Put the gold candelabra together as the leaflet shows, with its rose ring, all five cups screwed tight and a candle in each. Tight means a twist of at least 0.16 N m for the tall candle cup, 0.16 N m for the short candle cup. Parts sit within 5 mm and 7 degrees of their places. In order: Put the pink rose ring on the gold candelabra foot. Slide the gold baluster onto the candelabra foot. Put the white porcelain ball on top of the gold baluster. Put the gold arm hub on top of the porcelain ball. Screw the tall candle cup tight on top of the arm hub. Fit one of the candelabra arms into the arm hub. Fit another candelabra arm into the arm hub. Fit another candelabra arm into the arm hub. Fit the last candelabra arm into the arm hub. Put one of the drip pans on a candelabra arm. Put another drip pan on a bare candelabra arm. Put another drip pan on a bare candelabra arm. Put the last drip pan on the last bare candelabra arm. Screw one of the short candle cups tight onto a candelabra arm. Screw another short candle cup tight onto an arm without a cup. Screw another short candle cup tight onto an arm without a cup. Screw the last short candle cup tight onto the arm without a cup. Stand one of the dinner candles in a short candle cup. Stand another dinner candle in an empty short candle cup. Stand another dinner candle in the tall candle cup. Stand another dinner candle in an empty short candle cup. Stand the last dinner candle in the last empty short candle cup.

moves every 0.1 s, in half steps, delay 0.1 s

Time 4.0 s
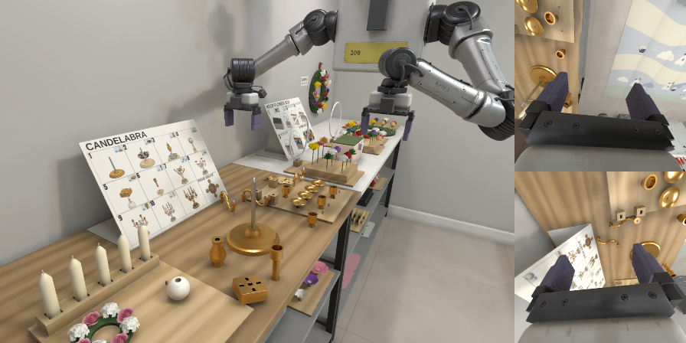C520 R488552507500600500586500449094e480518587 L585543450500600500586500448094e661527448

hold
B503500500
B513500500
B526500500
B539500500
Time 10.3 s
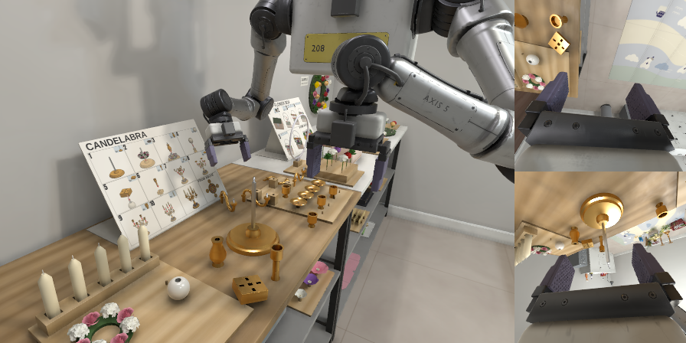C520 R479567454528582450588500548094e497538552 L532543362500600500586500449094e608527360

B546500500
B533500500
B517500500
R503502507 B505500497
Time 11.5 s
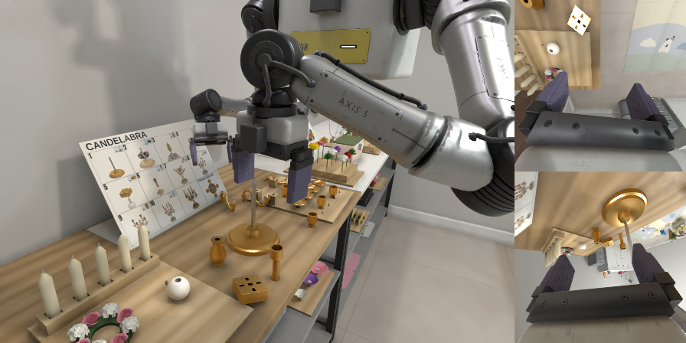C520 R470567463514582445597500525094e512538553 L498543360500600500570500429094e571527340

B500500419
B500500418
B500500421
B500500426
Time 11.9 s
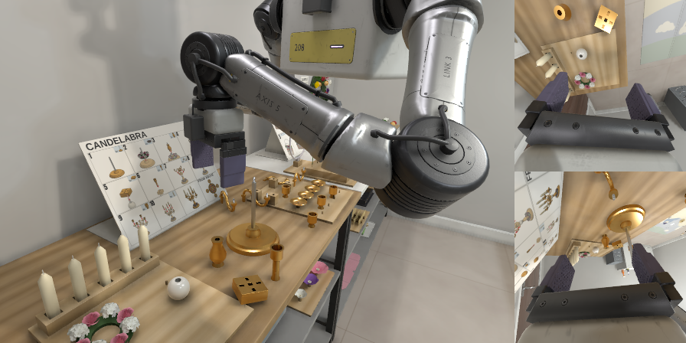C520 R473567482501582443600500502094e535538560 L477543376500600500552500415094e544527339

B500500433
B500500442
B500500452
B500500465
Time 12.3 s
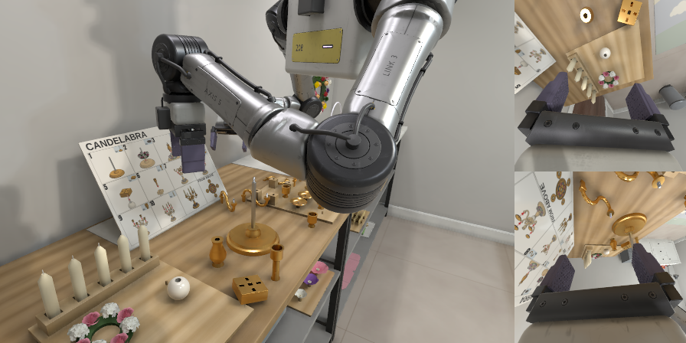C520 R478567495492582444599500485094e553538562 L465543390500600500537500407094e524527342

B500500477
hold
hold
hold
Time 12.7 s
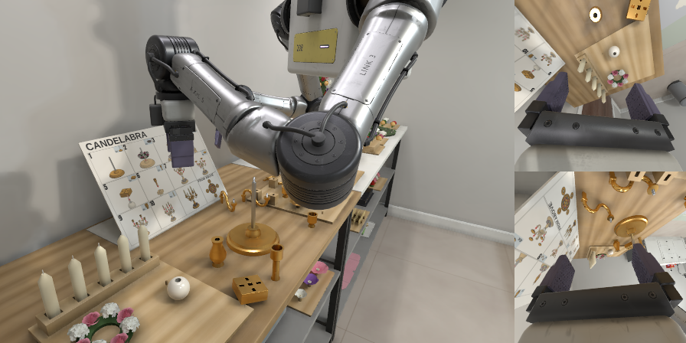C520 R480567498489582444598500481094e557538562 L462543393500600500533500406094e519527343

hold
hold
L499506496500496500460
L495512491500492500460e506492487
L493524481502486502460e512484475
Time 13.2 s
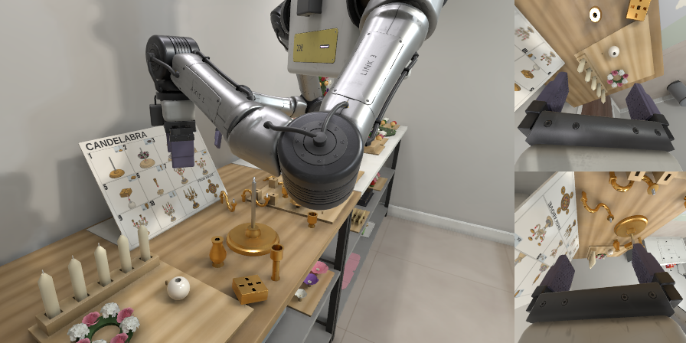C520 R480567498489582444598500481094e557538562 L462544393500600500535500406094e520527343

L490532472501480504500e517480468
L489544466503472505460e521478465
L485550463503468505466e521476465
L484552459503466505500
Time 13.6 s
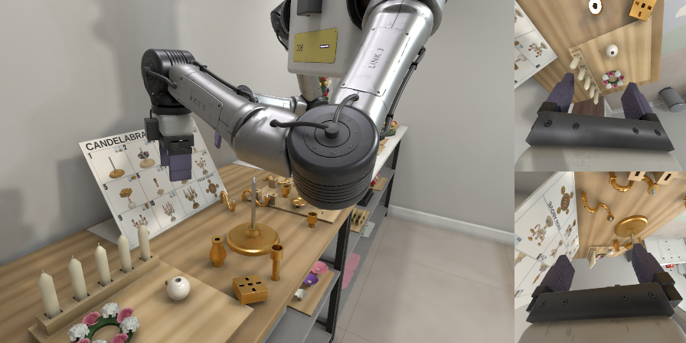C520 R480567498489582444598500481094e557538562 L460552387498600501549502413068e523522336

L484552459503468505500
L485554461503468505500
L486554459503466505500
L484554459503466505500
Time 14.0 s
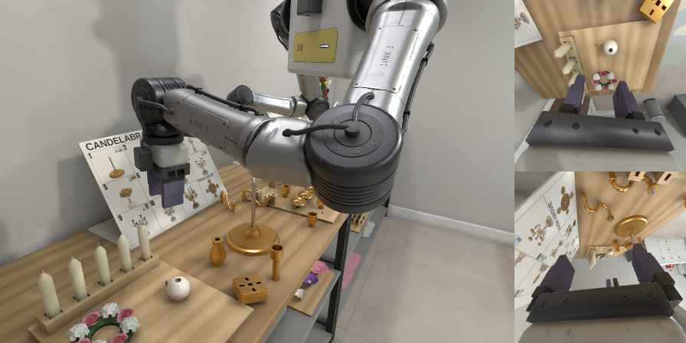C520 R480567498489582444598500481094e557538562 L456562379494600503568506427048e529525335

L482554459503468505500
L481554461503468505500
L484554459503466505500
L486554459503466505500
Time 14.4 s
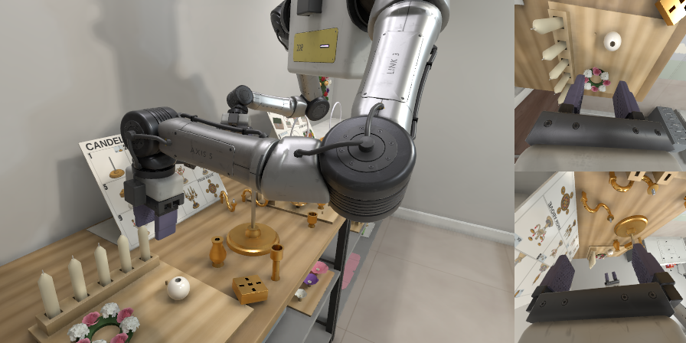C520 R480567498489582444598500481094e557538562 L453574371491600504583509445048e532528336

L484554457501468506500
L484554459501468506500
L486554459503468505500
L486554459503466505500
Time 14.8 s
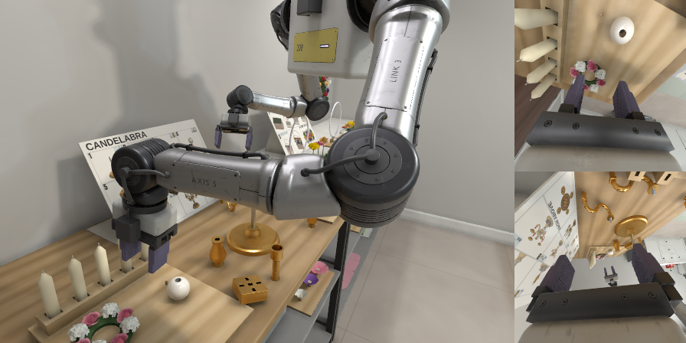C520 R480567498489582444598500481094e557538562 L449585362487599503593513466048e534532339

L486552459503468505500
L485546463501470504500
L489540468501474504500
L491528476502482502500
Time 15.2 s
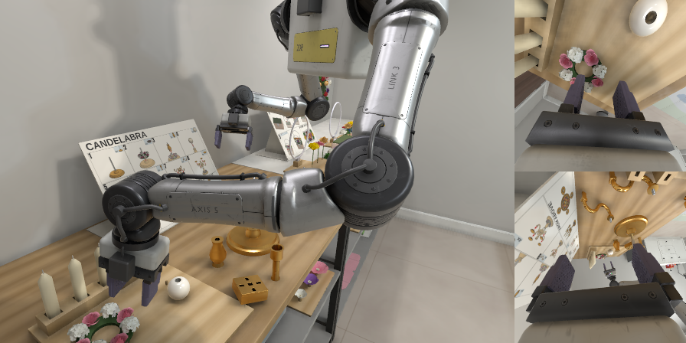C520 R480567498489582444598500481094e557538562 L447595354484599502598516488048e534535342

L494518485500488502500
L497506493
L498502498
L500500500
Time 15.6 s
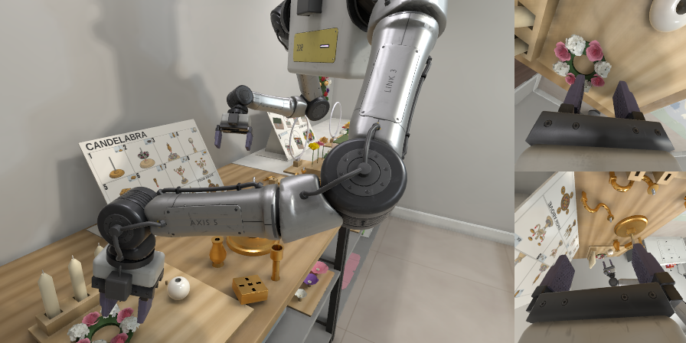C520 R480567498489582444598500481094e557538562 L446598352483598501598517495048e533535343

hold
hold
L500502500
L498506500
L498508500
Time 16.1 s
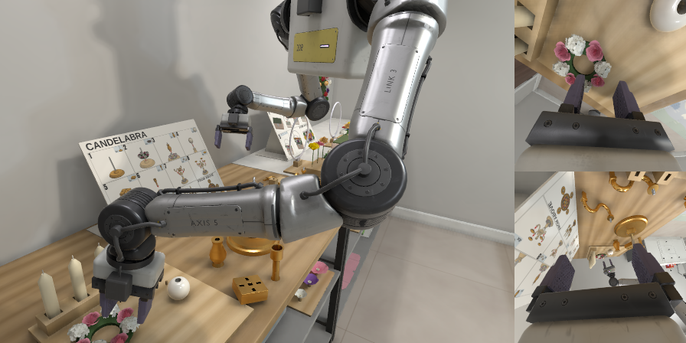C520 R480567498489582444598500481094e557538562 L446599351483598501598517495048e533535344

L498510500
L498512500
L498512500
L498510500
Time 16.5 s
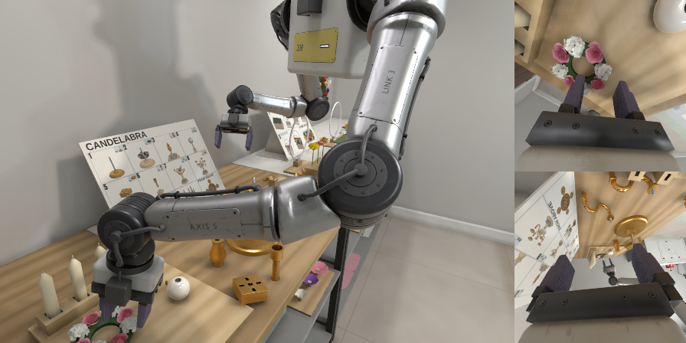C520 R480567498489582444598500481094e557538562 L445601352483598501598517495048e532536345

L498512498
L500512500
L500512500
L498512500
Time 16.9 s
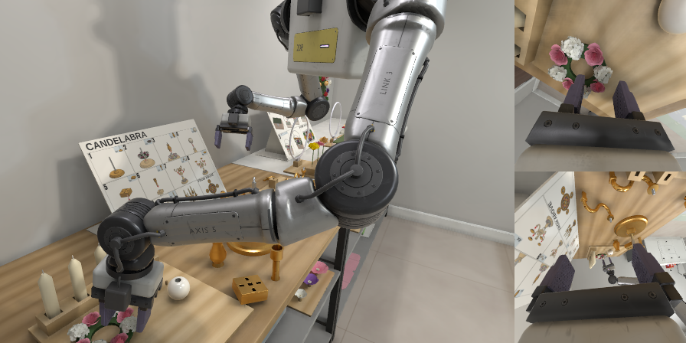C520 R480567498489582444598500481094e557538562 L445604351483598501598517495048e532536346

L498512500502500500500
L496512501
L498512500
L498512500
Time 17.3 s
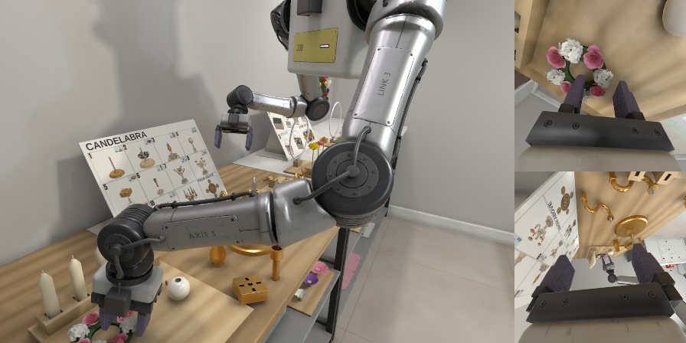C520 R480567498489582444598500481094e557538562 L444606351482598502598518495048e531537347

L498512498
L498512500
L498512500
L498512500
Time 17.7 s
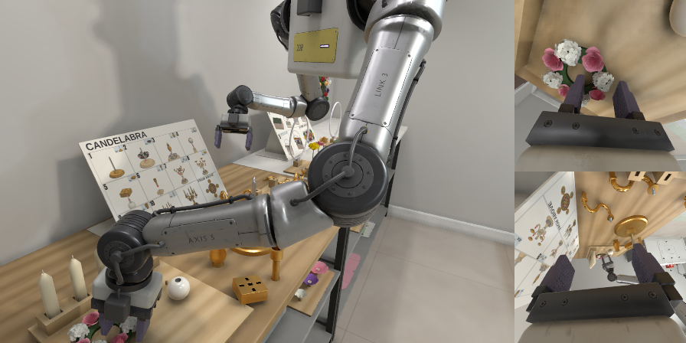C520 R480567498489582444598500481094e557538562 L444609351482598502598518495048e530537348

L498512500
L498510500
L498508500
hold
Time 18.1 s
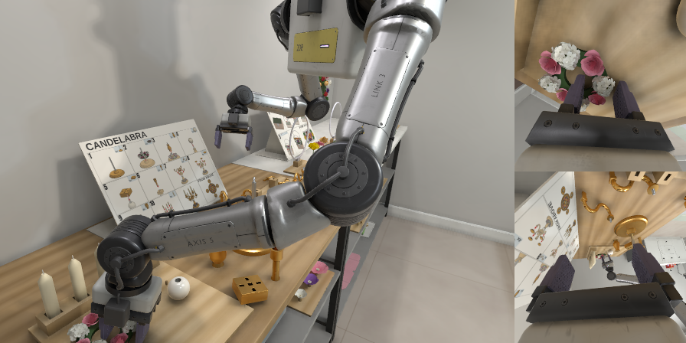C520 R480567498489582444598500481094e557538562 L443611351482598502598518495048e529538349

L500502500
hold
hold
L500500500500500500494
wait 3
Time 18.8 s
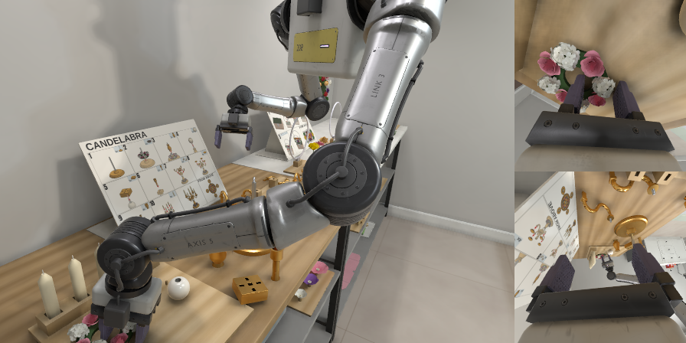C520 R480567498489582444598500481094e557538562 L443611351482598502598518495045e529538349

L500500500500500500494
hold
L500500500500500500494
hold
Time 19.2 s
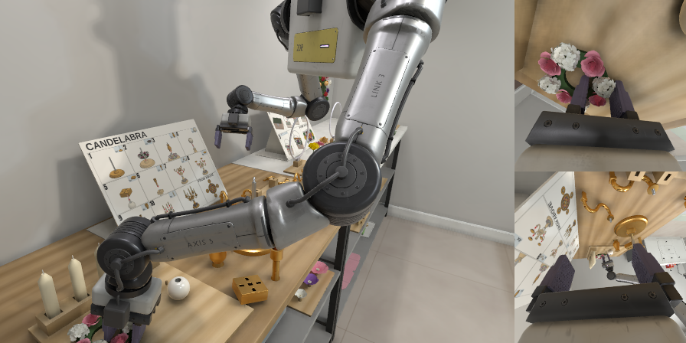C520 R480567498489582444598500481094e557538562 L443611351482598502598518495035e529538349

hold
hold
L500500500500500500494
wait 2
L500492500
L502480500
L502462498
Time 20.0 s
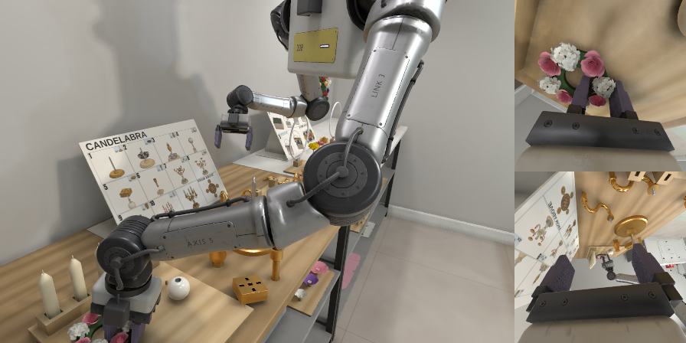C520 R480567498489582444598500481094e557538562 L443609351482598502598518495034e529538349

L505448497
L508432503
L515426510e523484465
L525430526500500502500
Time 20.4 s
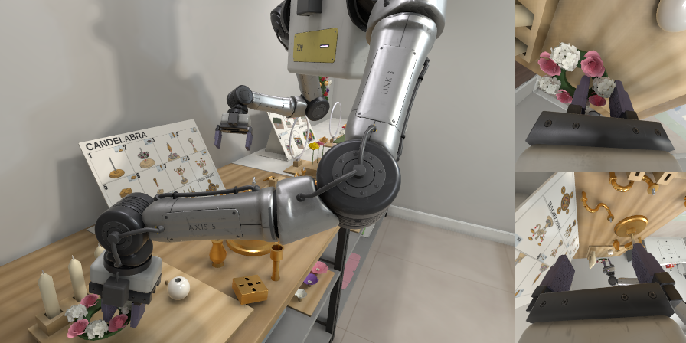C520 R480567498489582444598500481094e557538562 L445596352482598501598518495034e533535343

L535440539
L543450551502500502500
L546454555502500502500
L546456555501500504500
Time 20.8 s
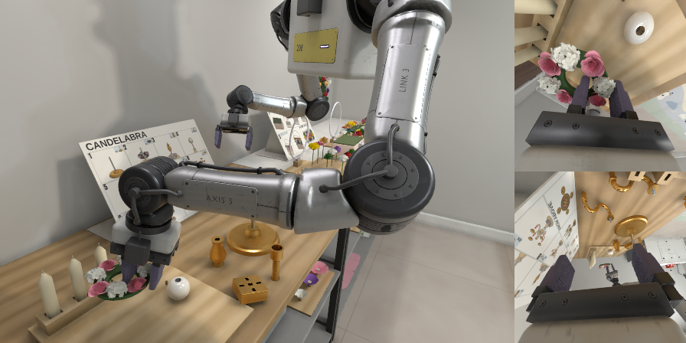C520 R480567498490582444598500481094e557538562 L453585361480598502598520495034e541535339

L546458555
L546458555499502504500e527500492
L546458555499502504500
L549458554
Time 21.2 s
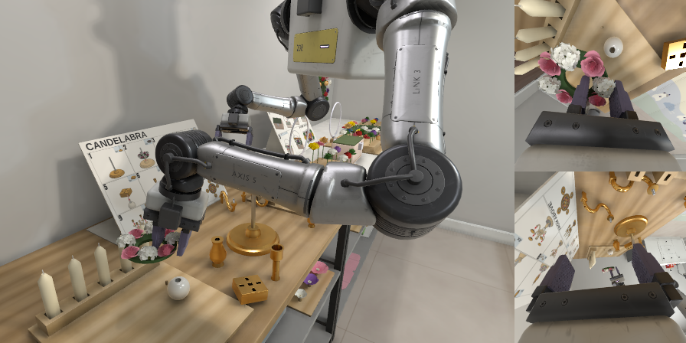C520 R480567498490582444598500481094e557538562 L463576372477597501597523494034e548535338

L548458556502500502500
L546458555
L546460557501500504500
L548466560
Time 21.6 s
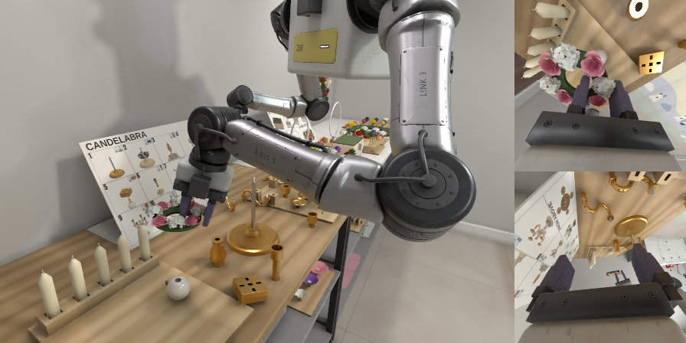C520 R480567498489582444598500481094e557538562 L473567384475597502597525494034e551537339

L550472562499502504500e510512514
L549482564
L549490566501500504500
L551496568
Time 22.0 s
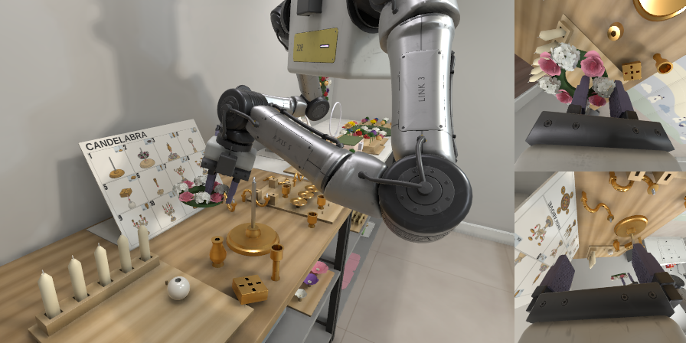C520 R480567498489582444598500481094e557538562 L483563397472596502596528494034e554541343

L551498568501500504500
L549500568e507526535
L549500568499502504500
L547500567
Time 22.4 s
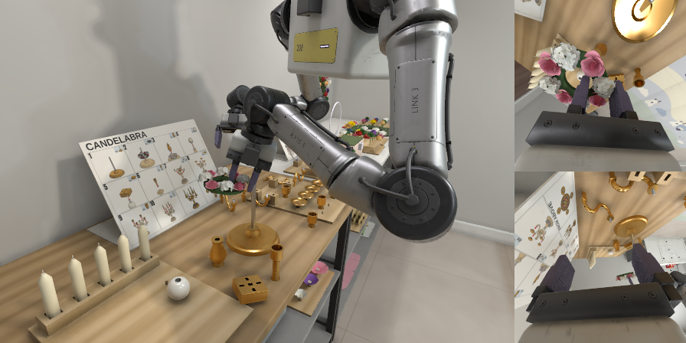C520 R480567498489582444598500481094e557538562 L493563410470595502595530493034e556546350

L549500568500500502500
L549500568500500502500
L549500566501500504500e513524546
L544500559
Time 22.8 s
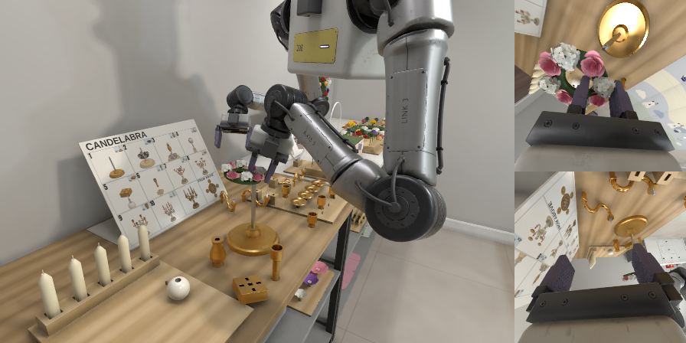C520 R480567498490582444598500481094e557538562 L503563424468595502594532493034e559552361

L539500552500500502500
L527500538500502502500
L517500525
L507500509
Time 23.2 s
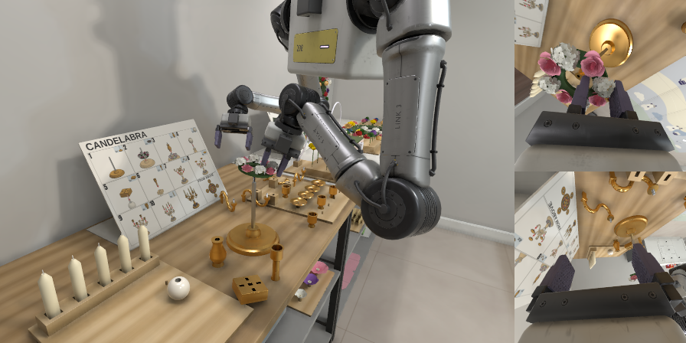C520 R480567498489582444598500481094e557538562 L509563433466594503594534493034e561555367

hold
L500500500
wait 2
L500504500
L502510500
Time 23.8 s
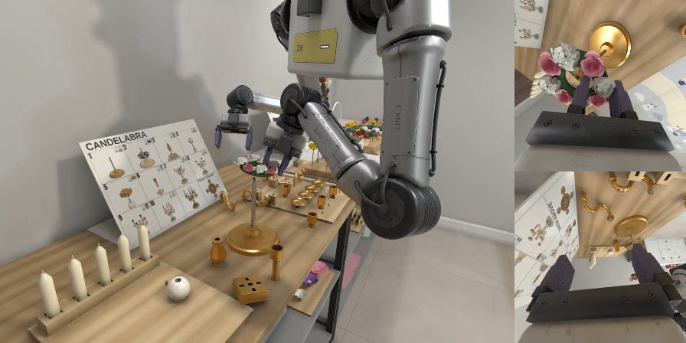C520 R480567498489582444598500481094e557538562 L509563433466594503594534493034e561555368

L504518501
L504526501500498502500
L500532500e512494486
L500538500
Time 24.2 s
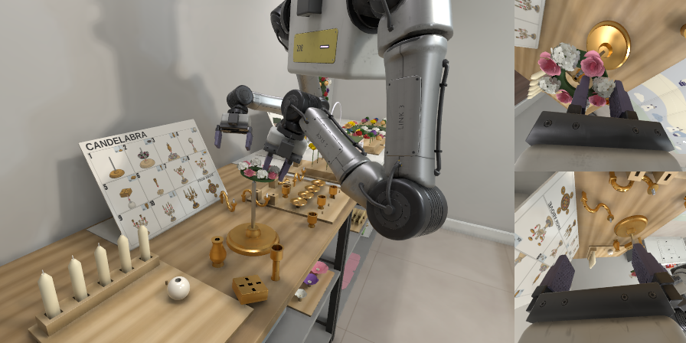C520 R480567498490582444598500481094e557538562 L510568433466594502594534493034e564554366

L498538498
L500540500
L500540502
L500540502e505496491
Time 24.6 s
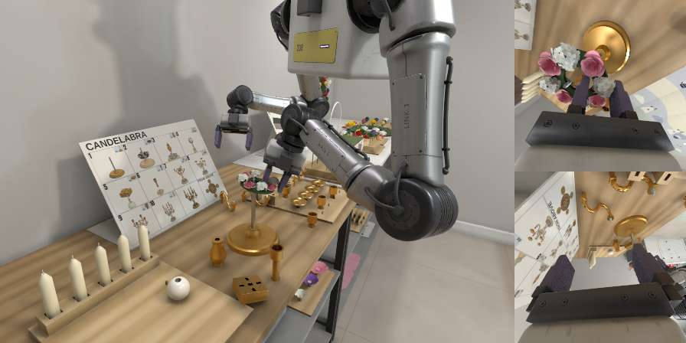C520 R480567498490582444598500481094e557538562 L509576433465594502594535493034e567554365

L500540500
L500540500
L502540500
L502540500
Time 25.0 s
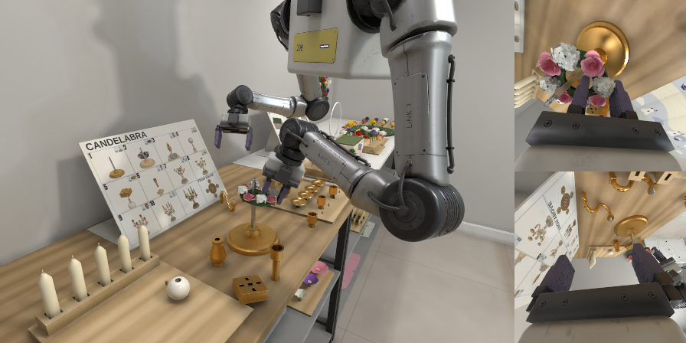C520 R480567498489582444598500481094e557538562 L510585433466594502594534493034e568553363

L500540498
L498538498
L498538500e499500496
L496540501
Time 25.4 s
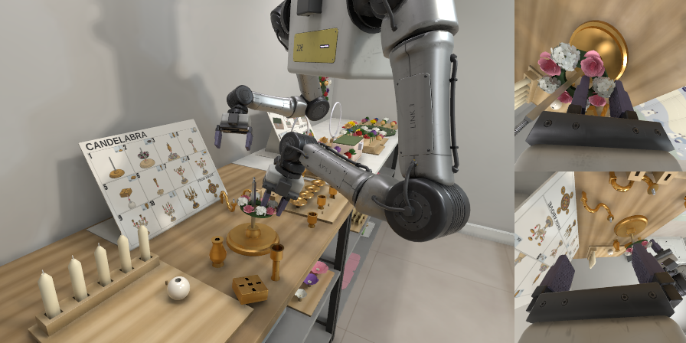C520 R480567498489582444598500481094e557538562 L509593433466594502594535493034e569553363

L494536501
L496530501
L498520502
L498512500
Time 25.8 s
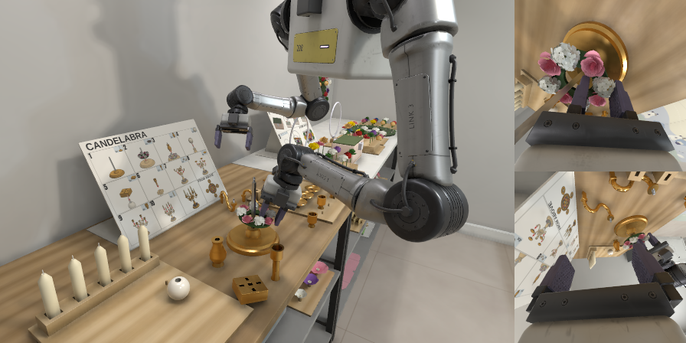C520 R480567498489582444598500481094e557538562 L509599433465594502594535493034e569553364

L498504500
L500502500
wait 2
L500500500
L500502500
L498504500
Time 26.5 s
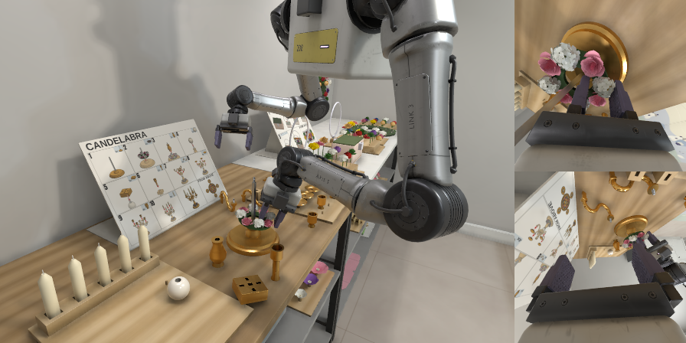C520 R480567498489582444598500481094e557538562 L508600433465594502594535493034e569553364

L498506498
L496508497
L496512497
L496512499
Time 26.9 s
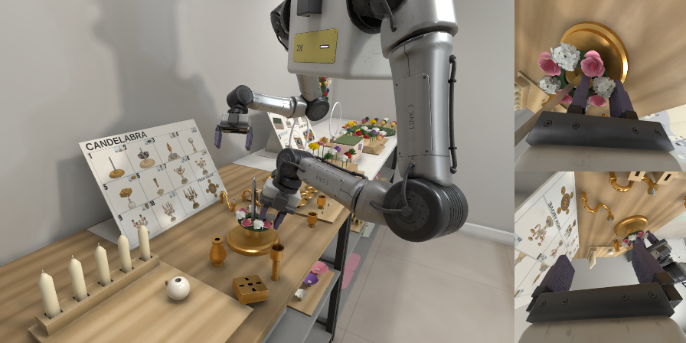C520 R480567498489582444598500481094e557538562 L508602433465594502594535493034e569553364

L498512500
L498512500
L500512500
L500510500
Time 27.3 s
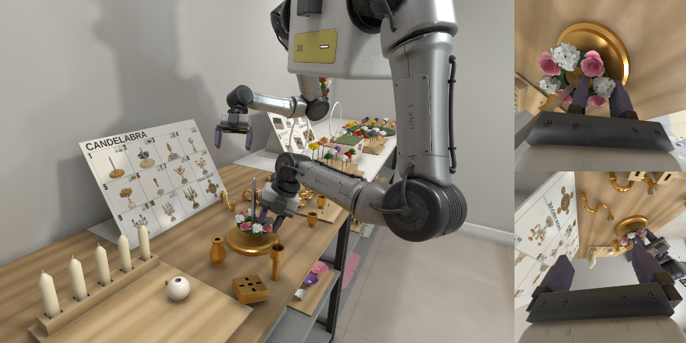C520 R480567498489582444598500481094e557538562 L507604433465594502594535493034e569554364

L500510498e495498495
L500510498
L500508498500502500500
L500506500
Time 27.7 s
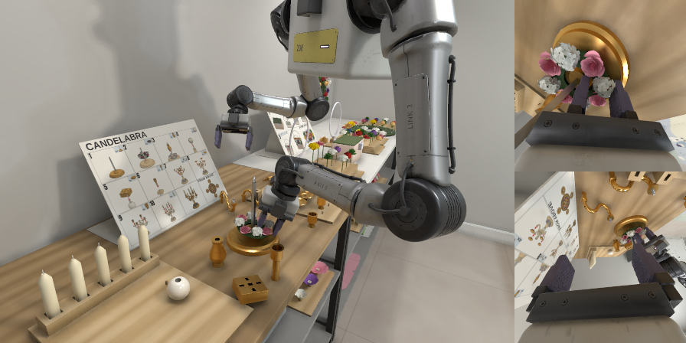C520 R480567498489582444598500481094e557538562 L507606433465594502594535493034e569553364

hold
L500500500
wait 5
R500500500500500500460 L500500500500500500514
R500500500500500500460 L500500500500500500508
R500500500500500500460
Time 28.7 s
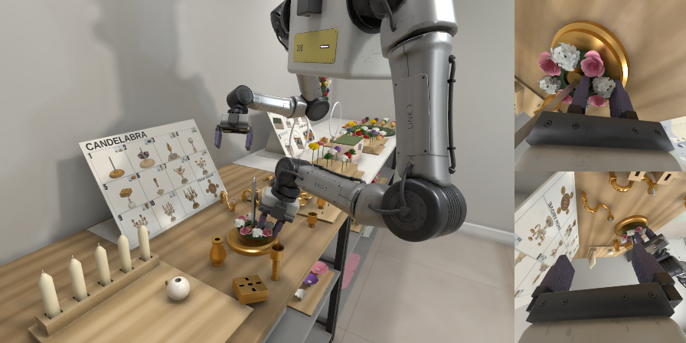C520 R480567498489582444598500481094e557538562 L507607433465594503594535493034e569553364

hold
R500500500500500500460 L498500500
R500500500500500500460
R500500500500500500460
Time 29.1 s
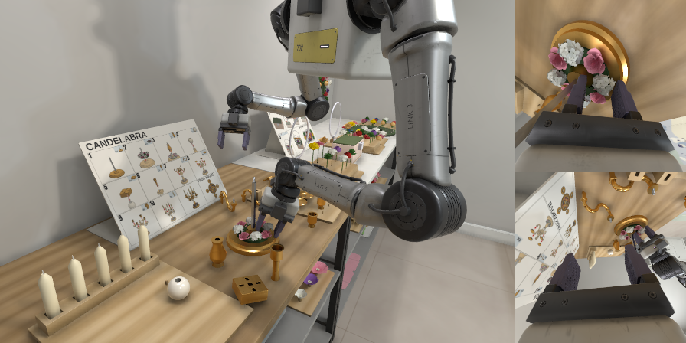C520 R480567498489582444598500481063e557538562 L507607433466594503594535493042e568553364

R500500500500500500460
R500500500500500500460
hold
hold
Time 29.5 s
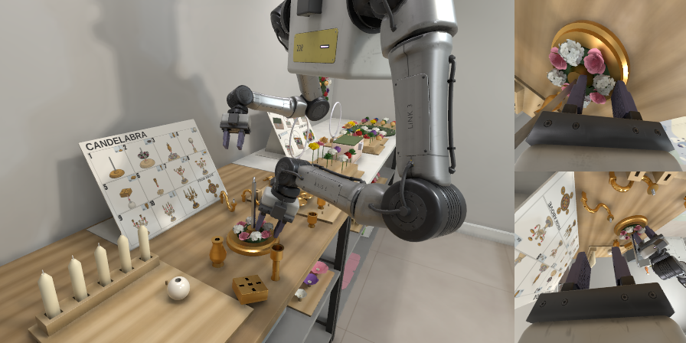C520 R480567498489582444598500481027e557538562 L507607433465594503594535493042e568553364

hold
hold
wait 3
L500494500
L500484500
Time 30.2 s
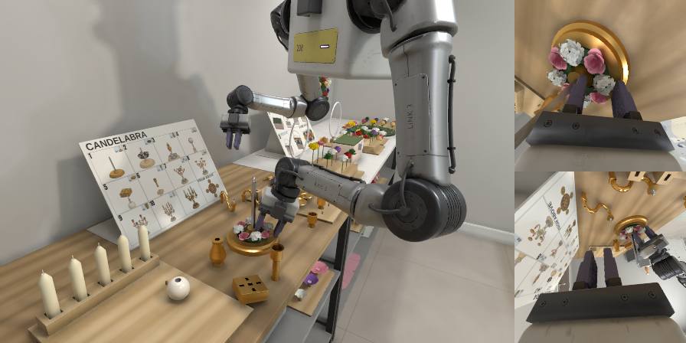C520 R480567498489582444598500481014e557538562 L507607433465594503594535493042e569553364

L506468499
L512456500
L518444499
L520438499e508496489
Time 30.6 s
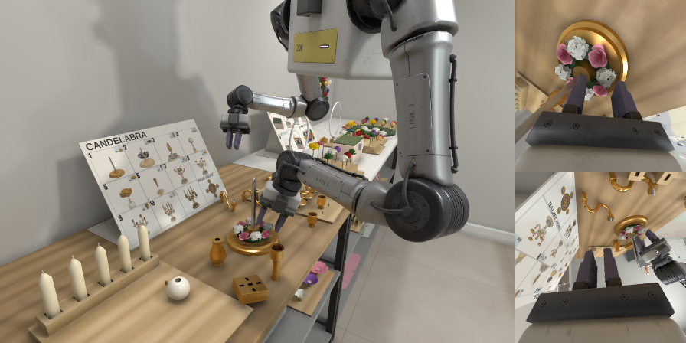C520 R480567498490582444598500481014e557538562 L509600432465594503594535493042e570553363

L521434495
L518436488502498498500
L509448479510496497500
L498462469521492497500e509474453
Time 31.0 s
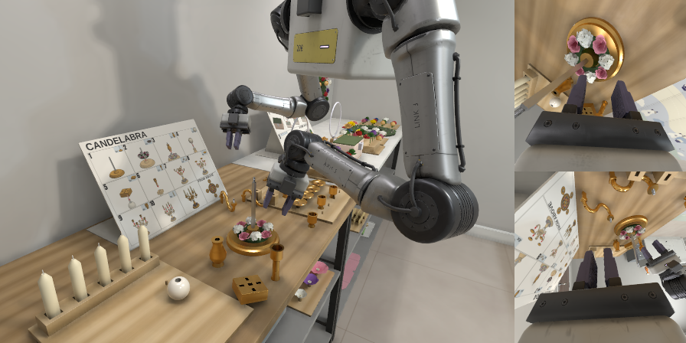C520 R480567498490582444598500481014e557538562 L513586431466594504594534494042e572551359

L486476458529490498500
L479484452533488497500
L477488450533488497500
L477488450533490497500
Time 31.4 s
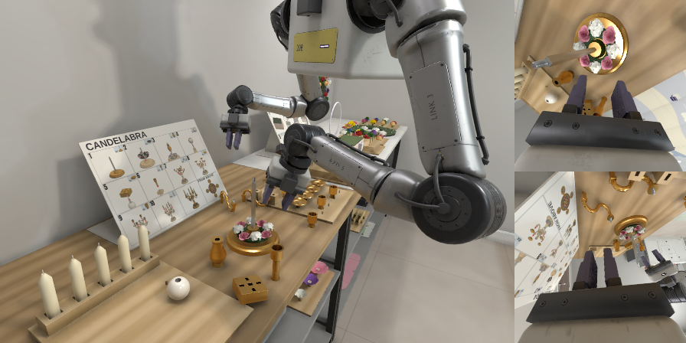C520 R480567498489582444598500481014e557538562 L510582423467592520594532508042e575543347

L475490450533490497500
L473492450533488497500
L470498455533488497500
L465506461533488497500
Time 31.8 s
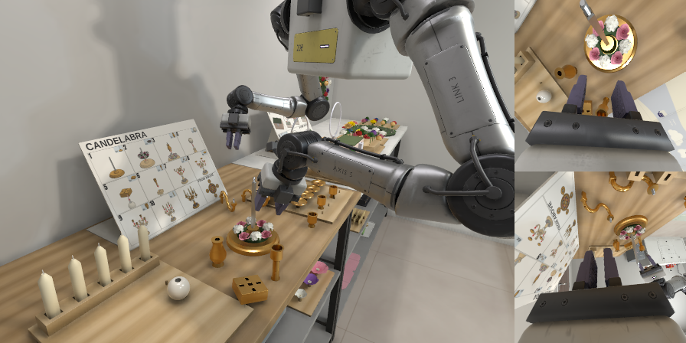C520 R480567498489582444598500481014e557538562 L505580412467586538594526522042e577533335

L459514464533488497500
L457520465533488497500e482474471
L456524469533490497500
L456526469533490497500
